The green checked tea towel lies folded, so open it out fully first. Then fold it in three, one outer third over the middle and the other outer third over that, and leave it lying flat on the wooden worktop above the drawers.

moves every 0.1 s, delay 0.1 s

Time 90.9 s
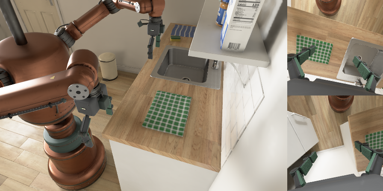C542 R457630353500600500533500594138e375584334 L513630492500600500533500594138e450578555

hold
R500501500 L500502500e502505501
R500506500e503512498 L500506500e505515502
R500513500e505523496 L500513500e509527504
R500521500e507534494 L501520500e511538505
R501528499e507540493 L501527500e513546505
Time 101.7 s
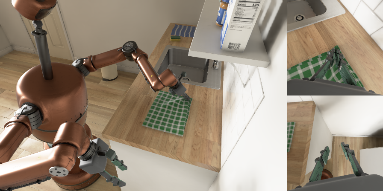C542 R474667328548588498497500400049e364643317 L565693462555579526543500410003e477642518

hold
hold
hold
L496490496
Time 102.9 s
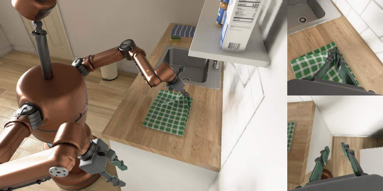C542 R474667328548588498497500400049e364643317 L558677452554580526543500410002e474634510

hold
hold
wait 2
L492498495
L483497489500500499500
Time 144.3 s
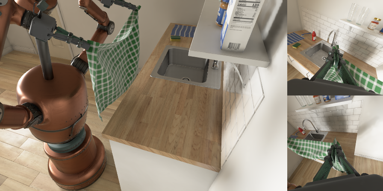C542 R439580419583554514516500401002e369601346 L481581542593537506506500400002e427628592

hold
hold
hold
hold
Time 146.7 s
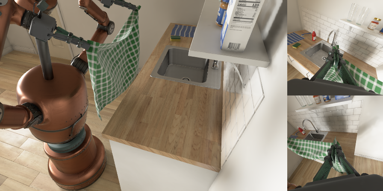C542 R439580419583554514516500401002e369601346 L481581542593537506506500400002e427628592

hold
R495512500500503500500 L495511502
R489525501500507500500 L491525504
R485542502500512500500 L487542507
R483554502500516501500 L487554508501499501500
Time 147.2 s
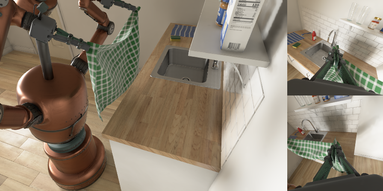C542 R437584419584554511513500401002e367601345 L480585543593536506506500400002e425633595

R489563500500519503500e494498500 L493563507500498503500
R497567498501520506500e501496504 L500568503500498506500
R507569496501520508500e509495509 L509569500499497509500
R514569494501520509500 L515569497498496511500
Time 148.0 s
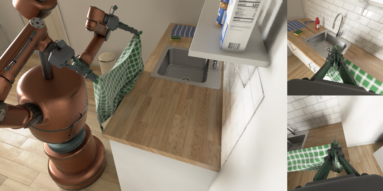C542 R441623417574564480472501404002e375601348 L485623543586550512514500401002e417646603

R546553487504519509500e537506515 L544553485497490513500
R547553486504519509500 L545552485497490513500
R548552486504518509500 L546552484496490513500
R548552486504518509500 L546551485496490513500
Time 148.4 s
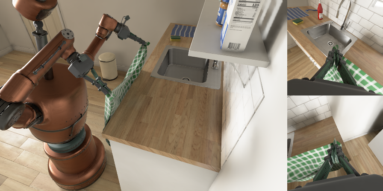C542 R455639413562572469453501412002e387603353 L498640538576562519525500403002e424642599

R550551486504517508500 L547550484496491512500
R551548485504516507500 L549548484497492510500
R553545484504513505500 L551544483497493509500
R555542482504511504500e532522508 L554541482497495507500
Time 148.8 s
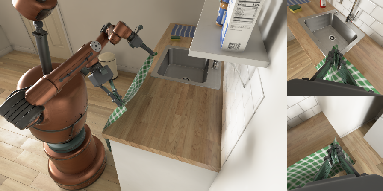C542 R470655408548579462438500422002e400609357 L513655533565572524534500406002e435639592

R557539481503509503500e530522509 L556538482497496506500
R558537481503508502500e530523510 L557537481497497505500
R559537481503508502500e531525512 L557536482498497505500
R559537480503508502500 L557536481498497504500
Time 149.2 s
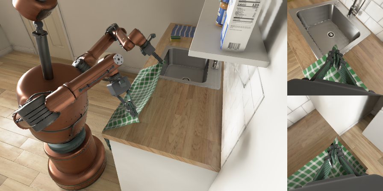C542 R488667402540582460430500429002e410616360 L530667527558578525539500408002e447638583

R559536480503508502500 L557535481498497504500
R560535480502507501500 L558534481497497504500
R561532480502505501500 L560531481
R562529480501504500500 L561528480498499502500e536509458
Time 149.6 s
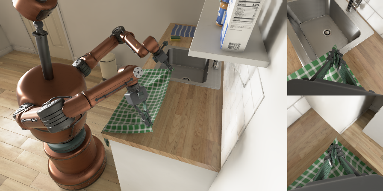C542 R506678396534585460424500435002e420625365 L547678521552581525543501409002e459640571

R564525478 L562525479e534509456
R563522479 L561521479e533508452
R556517481 L554516481500500498500
R545514485 L544513485
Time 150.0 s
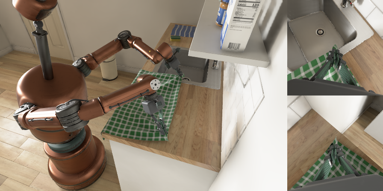C542 R525687390532586460422499437002e430635374 L566687515550583525543501410002e469643557

R529508490 L528507490
L515502495
hold
hold
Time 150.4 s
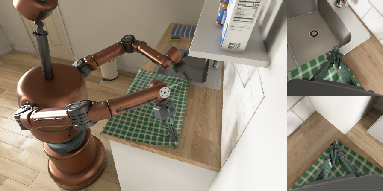C542 R534690386533585459422500437002e433639379 L575690511551582525544501410002e472645551

hold
L500499500
hold
hold
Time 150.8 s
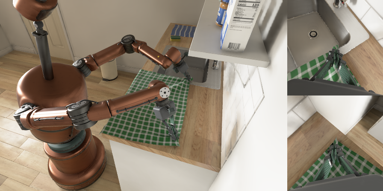C542 R534690386533585459422500437002e433639379 L575690511551582525543500410002e472645551

hold
hold
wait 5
R505501498 L506500498
R511503497 L514502496
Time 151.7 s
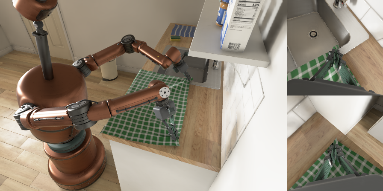C542 R535689386533585459422500437002e433639379 L576689511551582525543500410002e472645551

R518507495 L523504493
R522510494 L529506492
R521510494 L528506492500500500500
R517507495 L524505494
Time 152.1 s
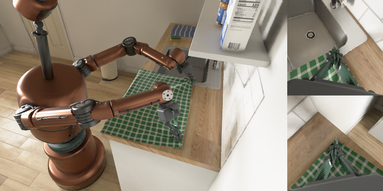C542 R541692384533586460422500437002e436643385 L583691509551582525543500410002e476647543

L515503496
R505502498 L508501498
hold
hold
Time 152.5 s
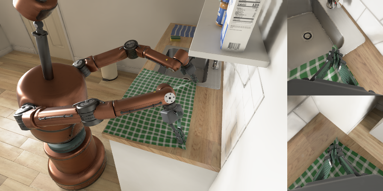C542 R543693384533585459423500437002e437645388 L587692508551582525543500410002e477649538

hold
R500500500
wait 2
R500500500500500500540 L499499500499500500540
R500500500500500500540 L499499500499500500540
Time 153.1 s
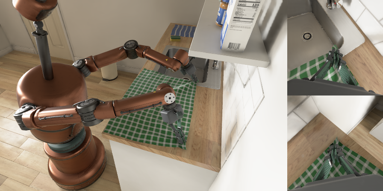C542 R543693384533585459422500437002e438646389 L587692508551582525543500410002e477649538

R499500500500500500540 L500499500500500500540
R499499500500500500540 L500499500500500500540
R499499500500500500535 L500499499500500500534
hold
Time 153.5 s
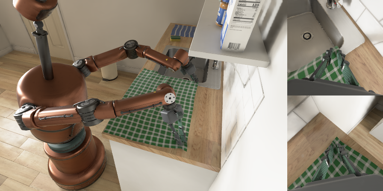C542 R543693384533585459423500437027e438646388 L587692508551582524543500410029e477649538

L499499500
hold
R499497500 L498497500
R497487502500498500500 L494486496
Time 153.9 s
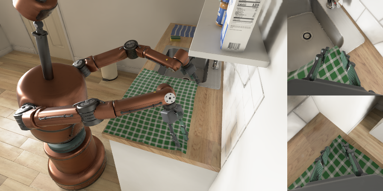C542 R543693384533585459422500437049e438646389 L587692508551583524543500410050e477649538

R494474504500496500500 L486473491499499501500
R490463504500489499500 L473462482498498502500e493476500
R487459503501481498500 L460457473496496504500e491474500
R486467498501471497500 L447463463494493506500e490473500
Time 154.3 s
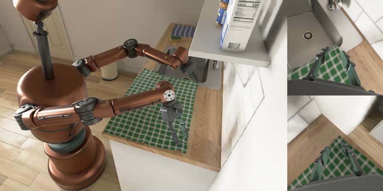C542 R542686385536585461426500432049e434640383 L583685505550583524544499410050e475643539

R486477493501463497500 L438471456492491508500
R487487489501457496500 L431480451491490509500
R488492487501453496500 L427485448490489510500
R489495485501451495500 L425488447489489510500e495484496
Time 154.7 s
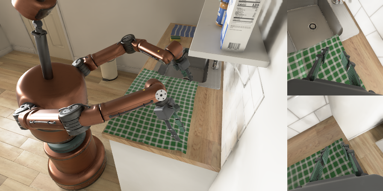C542 R538679383550584478457502410049e424636361 L564676492542588521552495415050e473637539

R490496485501450495500 L424488445489488511500e494483493
R491499485501450495500 L423489445489488511500e494482491
R493501486501450495500 L423490445489488511500
R495505486501450495500 L424493444489489511500
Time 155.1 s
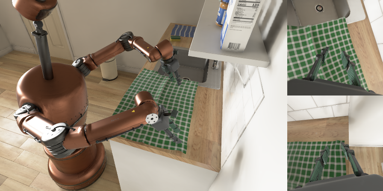C542 R535678379557582507508504400049e416645345 L541672476531594515562491422050e471632538

R497508487501450494500 L425497444489489511500
R499510489501451494500 L427501443489489511500e499491485
R500511491501452494500 L429505443489489511500e500492483
R500510493501458495500 L429508442489489511500e500492481
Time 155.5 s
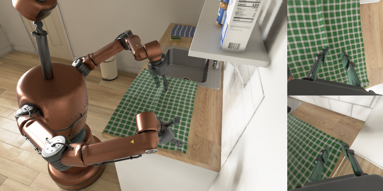C542 R534680375549579537556503417049e420656345 L519671459521598507572490431050e470629534

R500509495501466496500 L429510441489489511500e501494479
R499507498500477497500 L429511440489489511500e501496480
L428511439488488511500e502497478
L427512439488488511500e502498477
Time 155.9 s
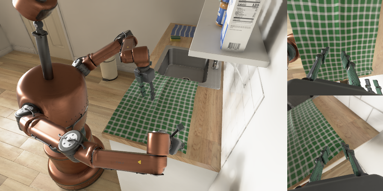C542 R534683373536576553582501442049e429658357 L497674442510599498580490441050e470627528

L427512439488488511500e501497476
L427513439488489511500e501498474
L428513439488489511500e501499471
L428512439488489511500e501500469
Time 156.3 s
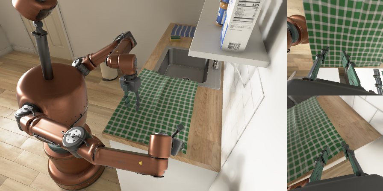C542 R534683373535577554583500445049e429658358 L475678424501599487588493452050e470626520

L428512440488489511500e500500468
L437511447490490510500e499500470
L448509457491492508500e499500476
L466506471494495506500
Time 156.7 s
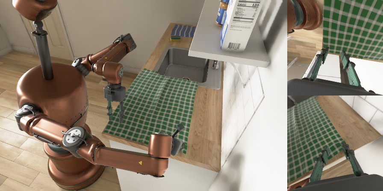C542 R534683373536577553583500444049e429658358 L455681407493597476593497463050e470626510

hold
L491501493
hold
hold
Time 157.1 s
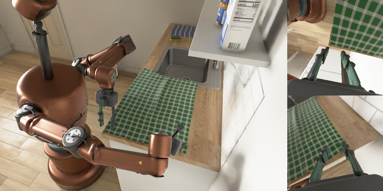C542 R534683373536577553583500444049e429658358 L448682401490596472594500466050e470626508

hold
hold
hold
R500510502502496499500 L502512499500499500500
R500520503504493498500 L504523499
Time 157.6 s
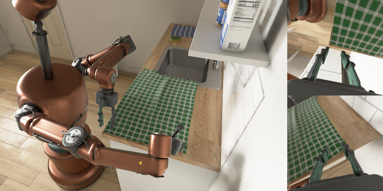C542 R534683373536577553583500444049e429658358 L448683401490595472594500466050e470626508

R501529504504491497500 L505532498
R502531504504492498500 L506533498
R500524503 L503526499
R499516502501497499500 L501517500e503506501
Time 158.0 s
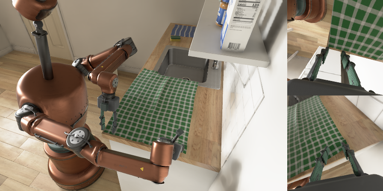C542 R534692374533573559587500452049e432664362 L450691401490595472594500467050e472631507

L500510500e500500501
R499504500500500500460 L500505500500500500460e499498500
R498503500500500500490 L502505499500500500490e500500500
R497504501500500500490 L505506499500500500490e502505498
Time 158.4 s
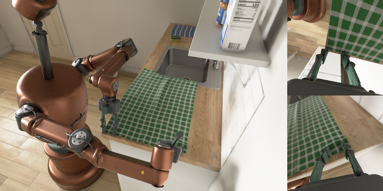C542 R534694375532573560588500453045e432665360 L450694401490595471594500467046e472631508

R495504501500500500490 L506506498501500500490e502505498
R493504502500500500490 L507506498501500500490
R493504501500500501490 L507506498501500500490
R492504502500500501490 L507506498500500500490
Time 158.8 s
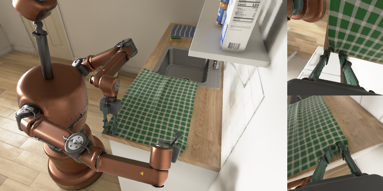C542 R532694375533572561588500453028e428667354 L451694400490595472594500467028e473632507

R493504502500500501490 L507506498500500500490
R493503502500500500490 L507505498500500501490
R495503501499500500492 L505505499501500501492
R497503501499500501494 L503505499501500500494
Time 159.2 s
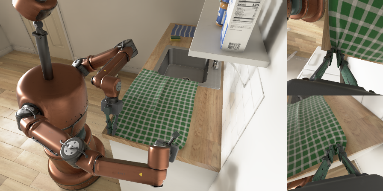C542 R530694376533572561588500453009e425668349 L454694399490595471594499467009e473632507

L501504500501500500500
R499502501500500501495
hold
hold
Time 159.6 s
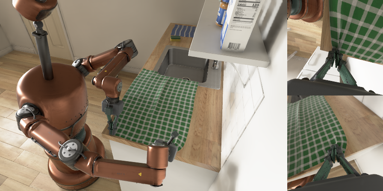C542 R530695376532573560588500453002e425668349 L454695399490595472594500467003e473633506

R500502500
hold
R500501498 L500502500
R499498490 L501498495
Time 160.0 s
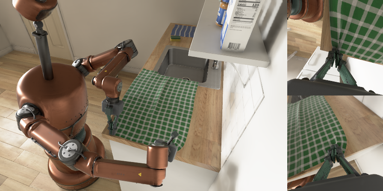C542 R530694376532573561588500453001e425668349 L454695399490595472594500467003e473632506

R497493480 L501492490
R496489472 L502487486
R495487472 L501483485
R496489480 L500486489500500500500
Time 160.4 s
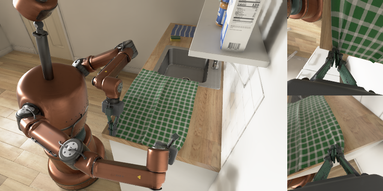C542 R529693370532573561588500453001e426666350 L454693396490596472594500467003e472632503

R498494489 L500492494
hold
hold
hold
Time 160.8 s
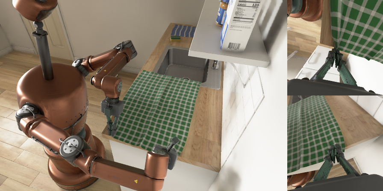C542 R528691366532573560588500453001e427664352 L455690394490596472594500467003e472631501

hold
hold
hold
R497499489497499498500 L495499489498500499500
R493498475494498496500 L490499475496500499500e495497481
